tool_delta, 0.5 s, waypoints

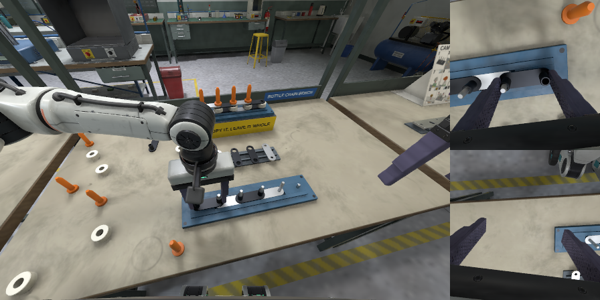R 390 250 164, 0 100 0, -100 0 0, 128. L -48 401 188, 0 100 0, -98 0 -20, 79. Base. Camera 448, 0 72 69, 100 0 0

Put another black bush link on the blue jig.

R500500500 L500500508500500500519 B500500500
